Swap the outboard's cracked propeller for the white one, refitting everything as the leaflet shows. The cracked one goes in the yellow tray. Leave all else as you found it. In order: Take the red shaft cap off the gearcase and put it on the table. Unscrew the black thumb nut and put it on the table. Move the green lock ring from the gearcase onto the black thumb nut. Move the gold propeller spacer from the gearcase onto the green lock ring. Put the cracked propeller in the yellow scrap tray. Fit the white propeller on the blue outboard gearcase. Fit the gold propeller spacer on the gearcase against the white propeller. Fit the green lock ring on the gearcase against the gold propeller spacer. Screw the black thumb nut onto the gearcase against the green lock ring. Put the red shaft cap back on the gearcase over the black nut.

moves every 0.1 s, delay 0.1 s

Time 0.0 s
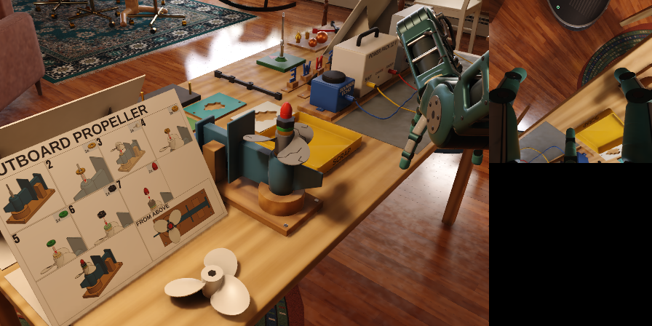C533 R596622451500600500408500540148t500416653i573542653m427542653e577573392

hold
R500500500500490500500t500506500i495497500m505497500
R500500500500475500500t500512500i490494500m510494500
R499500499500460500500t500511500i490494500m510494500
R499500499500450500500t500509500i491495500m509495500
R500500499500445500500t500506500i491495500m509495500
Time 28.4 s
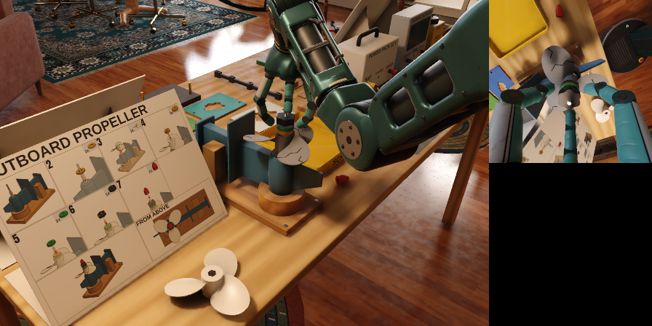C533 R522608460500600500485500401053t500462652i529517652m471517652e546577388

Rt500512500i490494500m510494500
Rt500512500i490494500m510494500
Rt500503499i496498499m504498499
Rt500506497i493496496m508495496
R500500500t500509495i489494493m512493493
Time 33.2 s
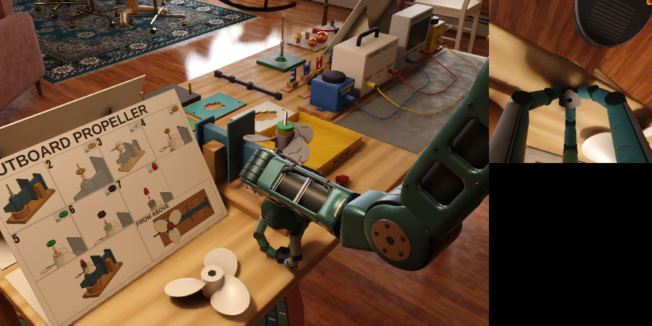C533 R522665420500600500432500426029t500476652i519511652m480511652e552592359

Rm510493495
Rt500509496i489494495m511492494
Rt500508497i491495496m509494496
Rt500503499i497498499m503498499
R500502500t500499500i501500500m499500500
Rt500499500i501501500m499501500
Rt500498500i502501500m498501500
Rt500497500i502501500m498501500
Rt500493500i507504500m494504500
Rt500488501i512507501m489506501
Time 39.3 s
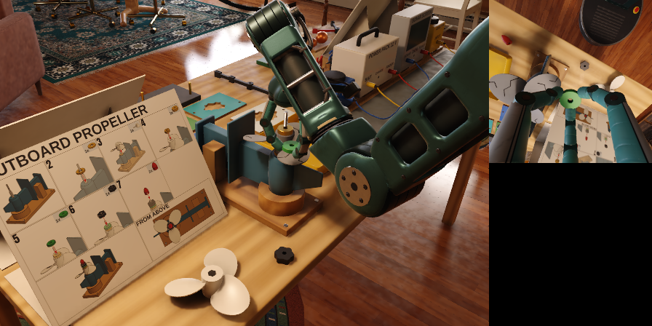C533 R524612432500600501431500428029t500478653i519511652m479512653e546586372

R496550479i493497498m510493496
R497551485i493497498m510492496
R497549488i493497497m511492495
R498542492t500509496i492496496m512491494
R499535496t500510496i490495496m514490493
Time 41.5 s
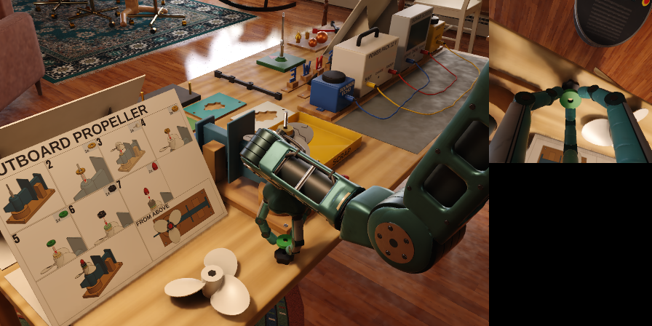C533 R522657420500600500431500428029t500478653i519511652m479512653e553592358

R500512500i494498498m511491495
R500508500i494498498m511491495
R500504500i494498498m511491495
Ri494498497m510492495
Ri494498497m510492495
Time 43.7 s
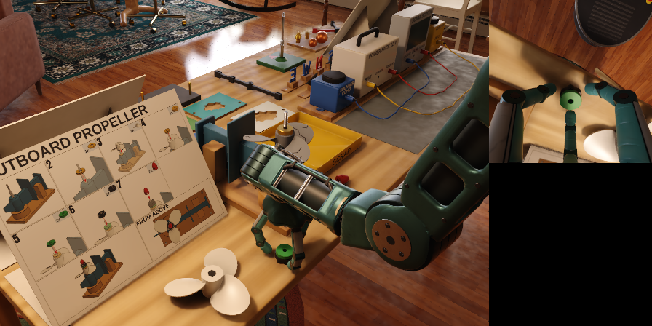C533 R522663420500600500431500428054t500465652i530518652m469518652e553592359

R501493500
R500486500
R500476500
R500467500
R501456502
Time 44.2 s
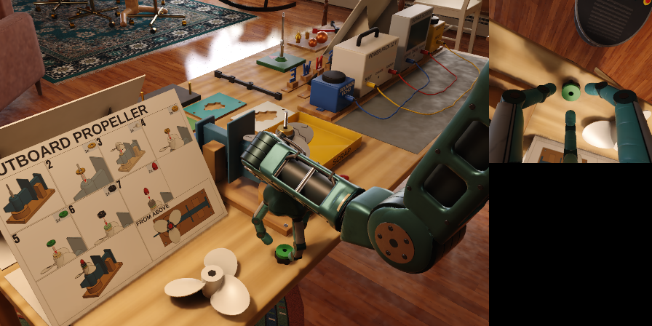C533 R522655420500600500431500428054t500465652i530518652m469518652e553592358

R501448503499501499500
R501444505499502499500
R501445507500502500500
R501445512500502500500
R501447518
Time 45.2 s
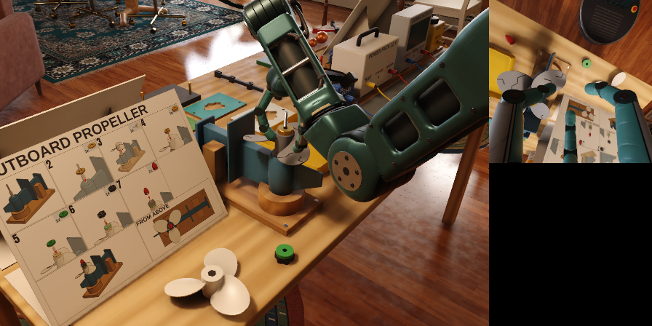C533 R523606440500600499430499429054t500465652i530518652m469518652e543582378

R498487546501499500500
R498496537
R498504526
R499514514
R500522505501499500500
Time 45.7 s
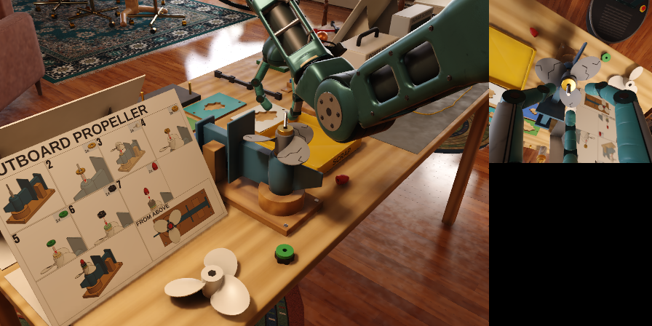C533 R522603460501600499431500428054t500465652i530518652m469518652e539569393

R500525500
R500522499t500502500i499499500m502499500
R500517499t500508500i494496500m507496500
R500511500t500511500i491495500m510494500
R500505500t500511500i491495500m510494500
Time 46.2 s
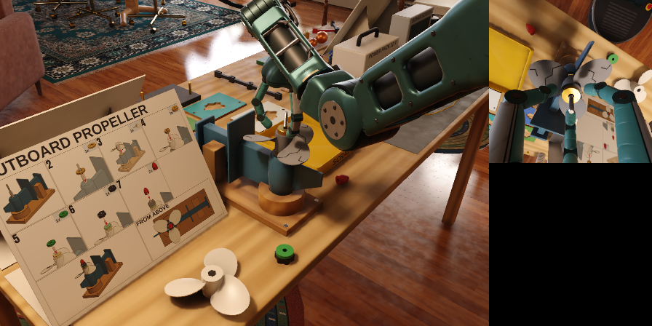C533 R522614460501600500431500427046t500470652i528516652m473516652e540572392

R500502500t500511500i490494500m510494500
Rt500504500i491495500m504497500
Rt500499500i501501500m505497500
Rt500503498i497498498m503498498
Rt500507497i493496496m507496496
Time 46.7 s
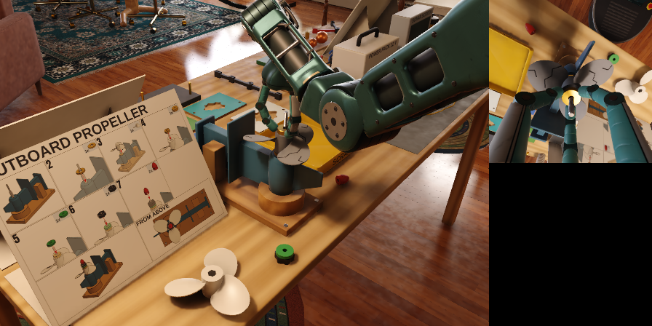C533 R522614460501600500431501427028t500477653i521512653m482510653e541572391

hold
Rt500505499i493496498m504497498
R500497499
R500493499
R500487500t500505498i494496497
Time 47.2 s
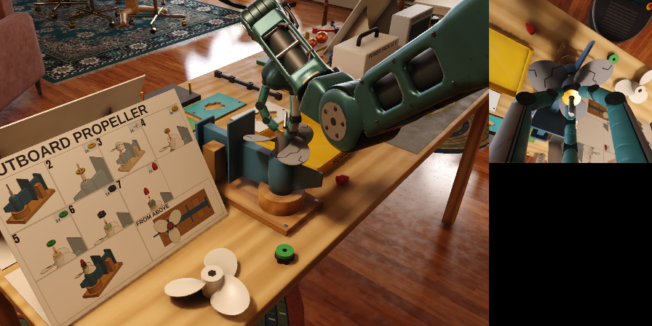C533 R522614460501600500431501427026t500479653i520512653m483510652e541572391

R500481501
R500475501
R500470500i493495497m505497498
R500472496t500506497i492494496m506496497
R500481490499501500500t500507497i491494496m507496497
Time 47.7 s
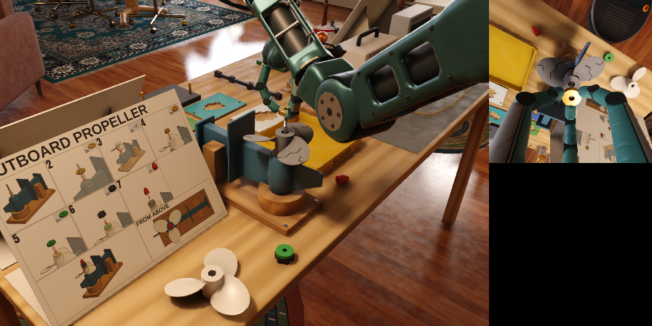C533 R522602461501600501431501427026t500479652i520512652m483510652e539569394

R499493479499502500500i491494496
R499505465500502500500t500506498i491494496
R500515455500502500500i491494496
R502522451
R502528452
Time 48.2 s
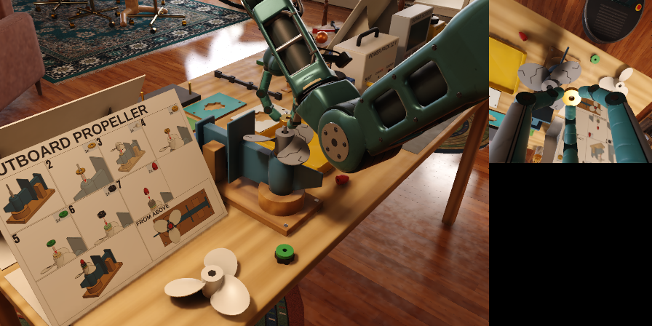C533 R522603445500600500429500429026t500479652i520512652m483510652e540576386

R500534456
R499540463
R498546470
R497550478499499500500i491494496
R497551485499498500500i492493496
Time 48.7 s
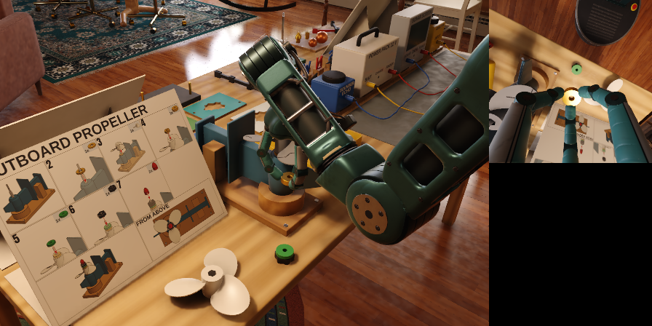C533 R522623425500600500429500429026t500479652i520512652m483510652e548589366

R499547491500498500500i492493496
R500539495i492493496
R500530498500499501500i492493496
R500521499i492493496
R501512500i492493496
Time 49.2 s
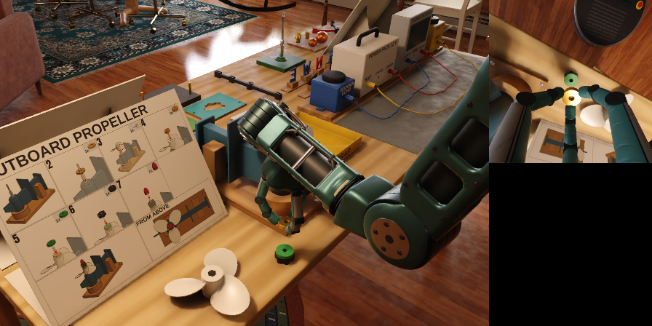C533 R521644421500600499431500427026t500479652i520512652m483510652e552592359

R500505500i493494497m505497498
R500501500t500505498i494495497m504498499
Ri494495497
Ri494495497
Ri494495497m504498498
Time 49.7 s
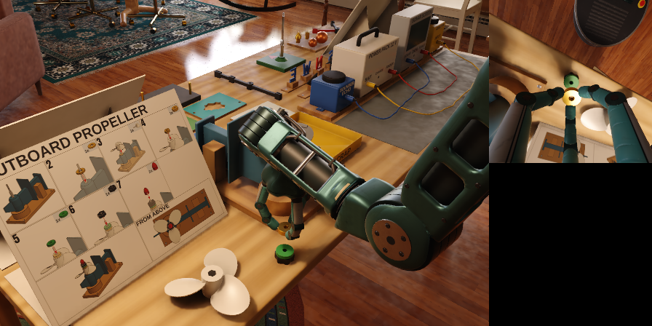C533 R521647421500600500431500427026t500479652i520512652m482510653e553592359

Ri494495497
Ri494495497
Ri494495497
R500503500i494495497
R500509499i494495497
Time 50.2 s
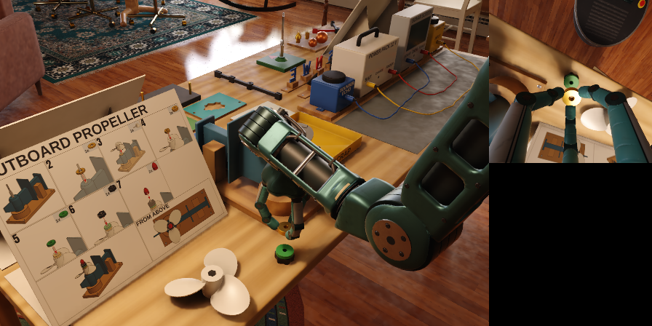C533 R522647421500600500431500427026t500479652i520512652m482510652e553592359

R500516499501500500500i494495497
R500520500i494495497
R500520500i494494497
R500518500500500500500i493494497m505498498
R500514499t500506497i492493496m506497497
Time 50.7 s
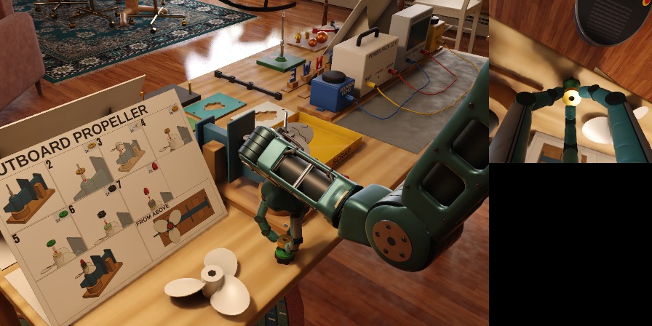C533 R522656421500600500431500427026t500479652i520512652m482510652e553592358

R500510500i492493496m507497497
R500506500t500506498i493494497m505498498
Rt500504499i494494497m504499499
Ri494495498
Rt500505498i493494497m505498498
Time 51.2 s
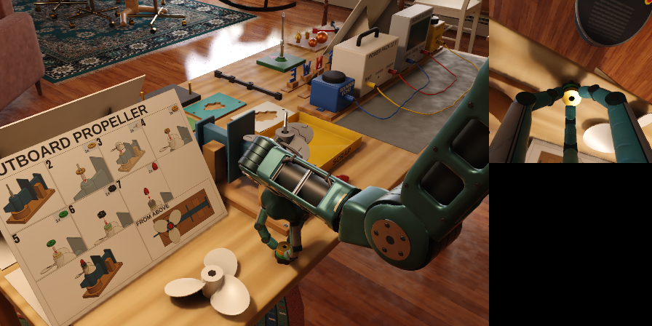C533 R522659421500600500431500427026t500479652i520512652m482510652e552592359

Ri494494497m504498498
R500502500t500502499i497497498m502499499
Rt500499500i500500499m500500501
Ri501500500m499501500
R501502500t500498500i501501500m498501500
Rt500498500i502501500m498501499
Rt500497500i503502500m497502500
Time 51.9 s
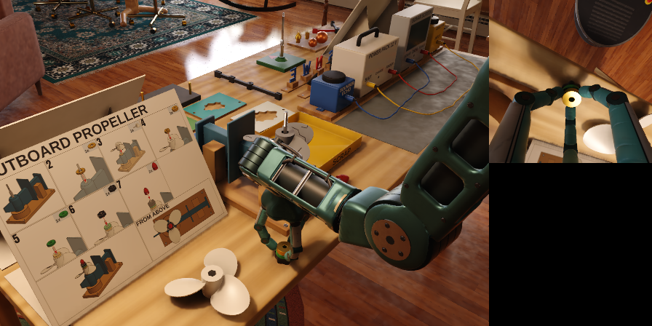C533 R522660421500600500431500427030t500478652i522512652m481511652e553592359

Rt500491500i507504500m492505500
Rt500488500i509505500m490506500
Ri506504500
Rt500495500
hold
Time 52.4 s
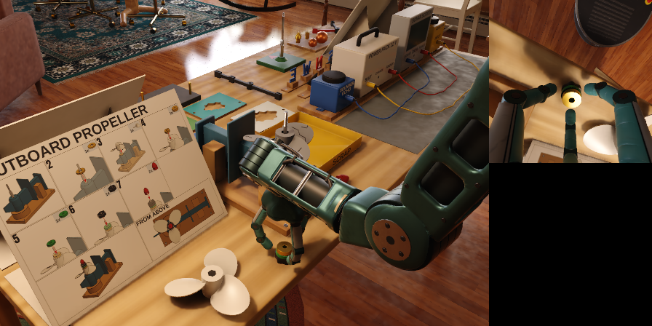C533 R522660421500600500431500427052t500465652i530517652m471517652e553592359

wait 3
R500496500
R500490500
R500481500
R501471500
R504461502500501500500
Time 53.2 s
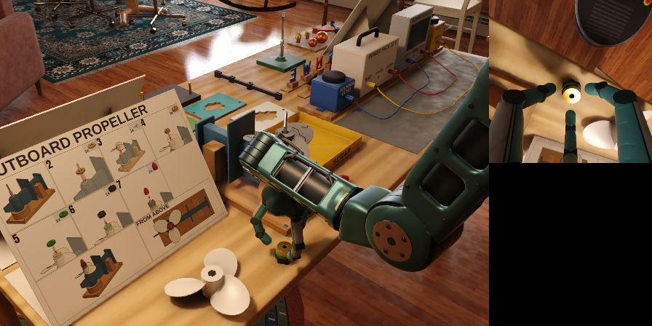C533 R522656421500600500431500427054t500465652i530518652m470517652e553592358

R507452504500502500500
R510447506499503499500
R511445508499503499500
R511446513500503500500
R509449518500503500500
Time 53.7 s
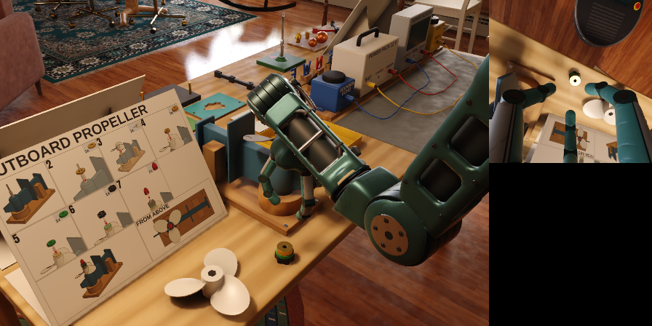C533 R526631423500600500429500430054t500465652i530518652m470518652e552591361

R506453527499504499500
R501460537499505499500
R496468545500507500500
R491474549500510500500
R489480548500511500500
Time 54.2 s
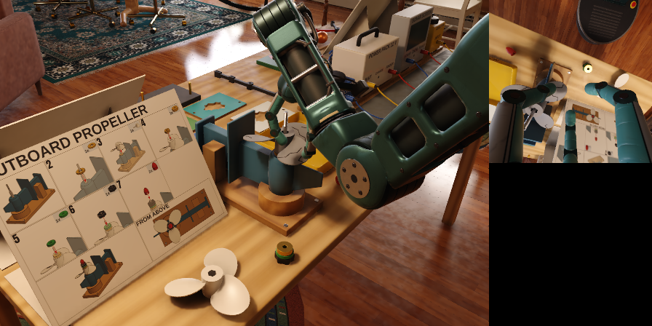C533 R527608439500600500423500436054t500465652i530518652m470518652e545582379

R488485544501512500500
R491493534501510500500
R494504522501507500500
R497516511
R499525503501501500500
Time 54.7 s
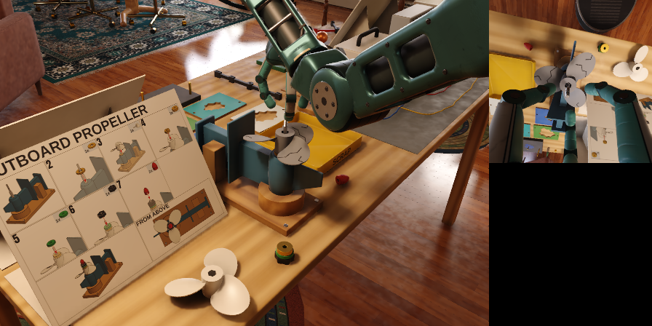C533 R522603459501600500413500451054t500465652i530518652m470518652e537566396

R500528500
R500526499
R500521500t500505500i496498500m504498500
R500515500t500511500i491495500m509495500
R500509500t500512500i490494500m510494500
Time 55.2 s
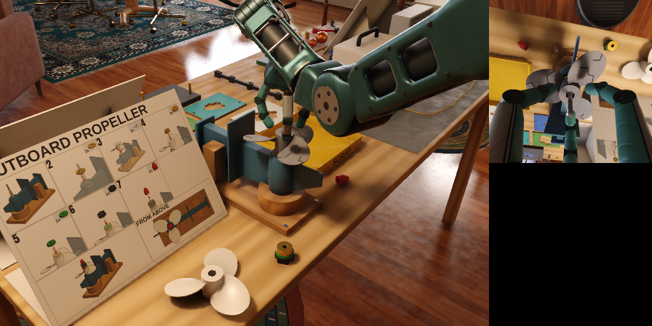C533 R522615460501600500412501452052t500466652i530517652m470517652e538568395

Rt500510500i491495500m509495500
Rt500504498i495497498m505497498
Rt500511494i486492492m514492492
Rt500519490i476486486m524486486
Rt500520490i476486486m524486486
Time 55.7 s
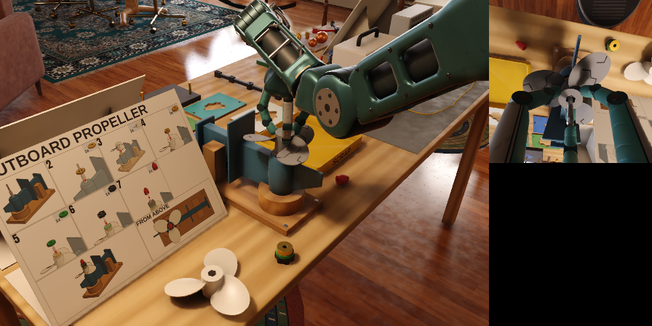C533 R522618460501600501412501452034t500475652i522513652m478513652e539568394

Rt500519491i477487487
hold
hold
R499498499
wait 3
R499494499
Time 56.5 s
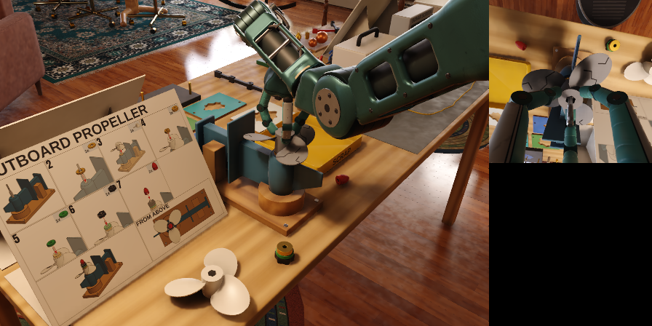C533 R522618460501600500412501452032t500476651i521512651m479512651e539568394

R499489499
R499483499
R499478499
R499471499500499500500
R500466500500497500500
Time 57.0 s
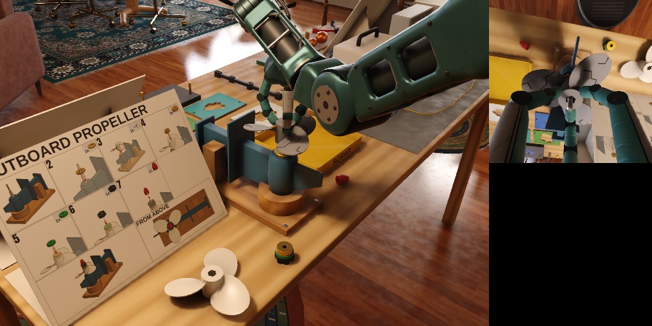C533 R522610460501600501412501452032t500476651i521512651m479512651e538568395

R500463500500495500500
R500463499499494500500
R500469499499494500500
R501478500500496500500
R501489500
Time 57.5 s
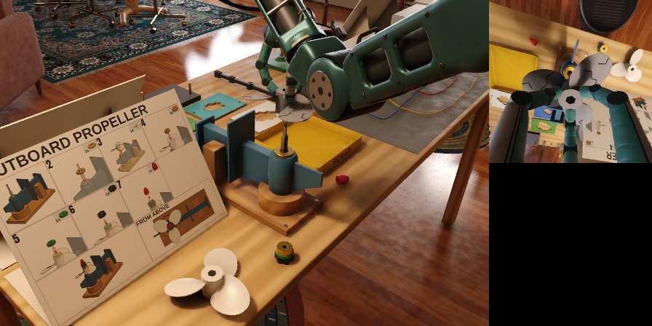C533 R522593460500600500417500444032t500476651i521512651m479512651e536564398

R500496500
hold
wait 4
R501500500
hold
hold
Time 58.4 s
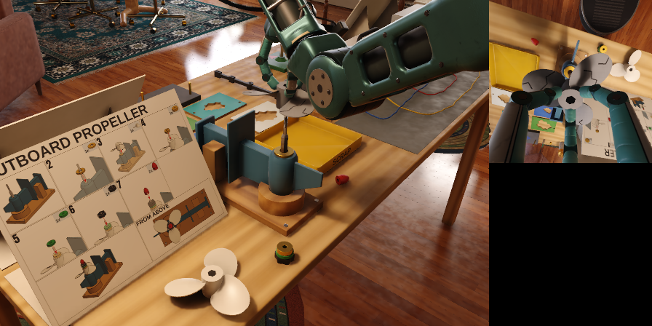C533 R522592460500600500417501444032t500476651i521512651m479512651e536563398

hold
B501500498
B504500491
B508500480
B512500469
B515499459
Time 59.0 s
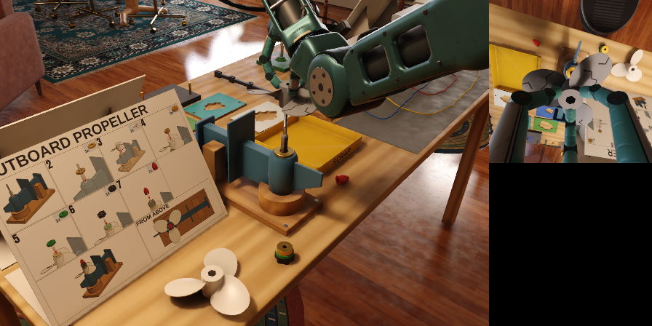C533 R524592462500600500416501446032t500476651i521512651m479512651e537563400

Rt500518492i478486487m522486487 B519499449
R501499501i478486487m522486487 B523499441
Ri478486487m522486487 B526498435
Ri478486487m522486487 B528498427
R501500501i478486487m522486487 B529498423
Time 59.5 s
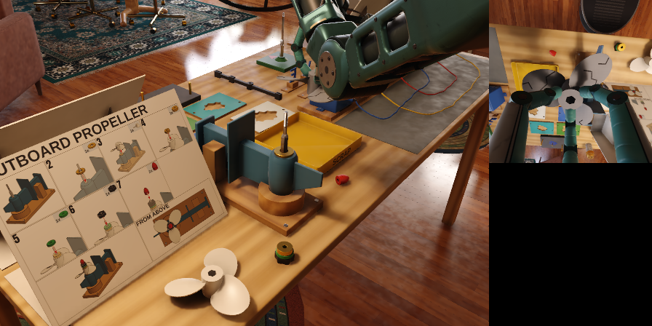C533 R542592478501600500407501462032t500476651i521512651m479512651e542563414

Ri478486487m522486487 B531497420
Ri478486487m522486487 B532497417
Ri478486487m522486487 B533497416
Ri478486487m522486487 B532497418
Ri478486487m522486487 B532497420
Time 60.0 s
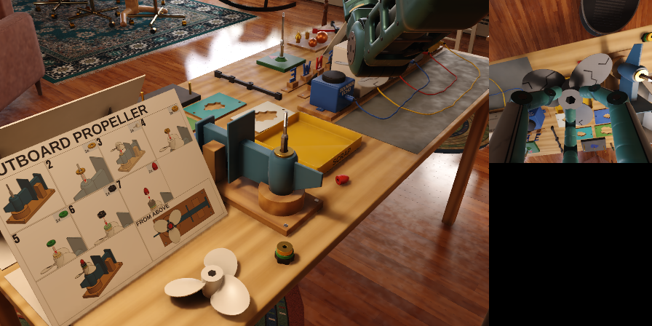C533 R574592495501600500400501491032t500476651i521512651m479512651e557563434

Ri478486487m522486487 B530497424
Ri478486487m522486487 B528498428
Ri478486487m522486487 B526498435
Ri478486487m522486487 B523498442
R499498499i478486487m522485487 B520498449
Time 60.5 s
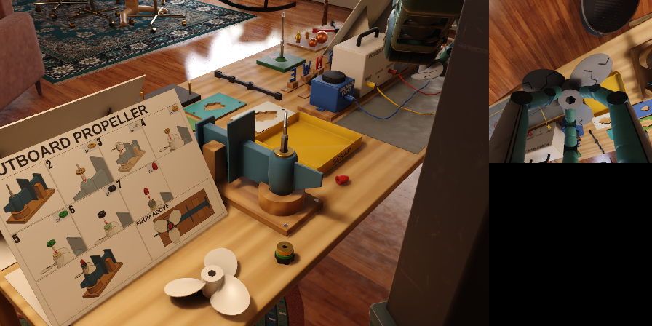C533 R608592502500600500402500518032t500476651i521512651m479512651e575563448

Ri478485487m522485487 B517499459
Ri478485487m522485487 B513499468
Ri479485487m522485487 B509499477
R498499499i479485487m522485487 B505499487
Ri479485487m522485487
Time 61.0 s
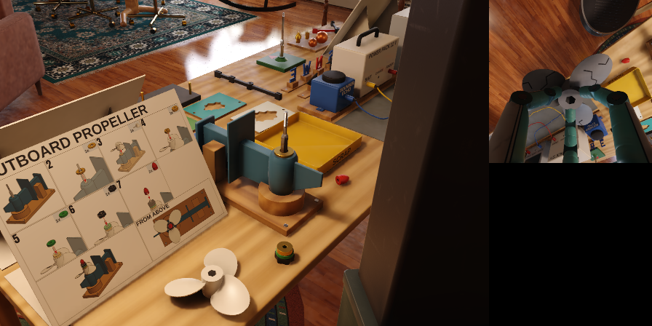C533 R626592502500600500405500532032t500476651i521512651m479512651e585563453

Ri479485487m522485486
R499498499i479485487m522485486
Ri479485487m522485486
Ri479485487m522485487
Ri479485487m522485487
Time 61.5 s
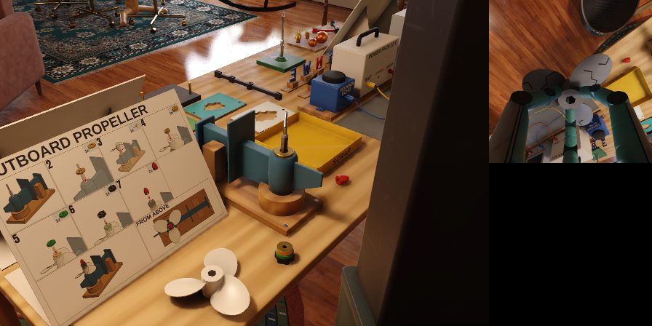C533 R626592502501600500406501533032t500476651i521512651m479512651e585563453

Ri479485487m522485487
Ri479485487m522485487
Ri479485487m522485487
Ri479485487m521485487
R499500500i479485487m521485487
R494502502500498500500i479485487m521485487
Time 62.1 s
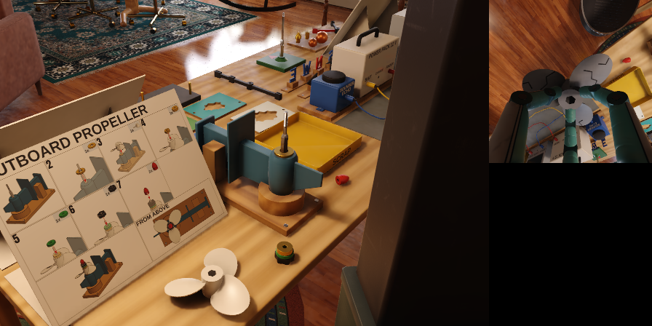C533 R627592502501600500406501533032t500476651i521512651m479512651e585563453

R487506504500495500500i479485487m521485487
R478510506500491500500i479485487m521485487
R469515508500487500500i479485487m521485487
R460519511500484500500i479485487m521485487
R454522513500482500500i479485487m521485487
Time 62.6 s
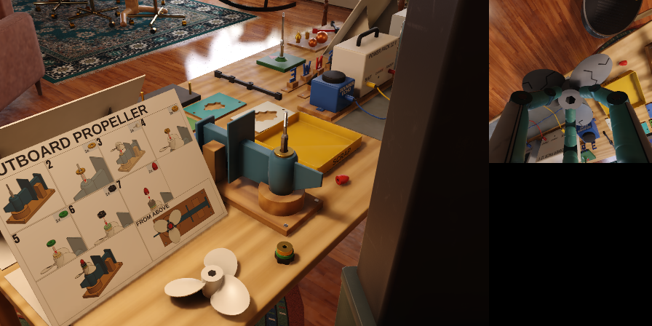C533 R618596504501600500402501521032t500476651i521512651m479512651e580567452

R452523514500481500500i479485487m521485487
R451524515500480500500i479485487m521485487
R451524515500480500500i479485487m521485487
R451524514500480501500i479485487m521485487
R450525514500480501500i479485487m521485487
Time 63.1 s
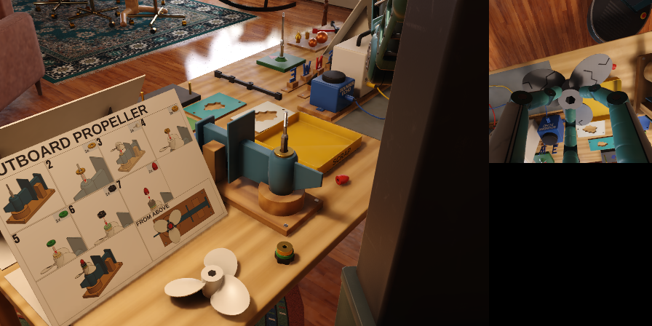C533 R593609512501600499401501486032t500476651i521512651m479512651e566574448

R450526514501480500500i479485487m521484487
R451526514501480500500i479485487m521484487
R451526514500481501500i479485487m521484487
R453527514500481501500i479485487m521484487
R456529513501482500500i479484487m521484487
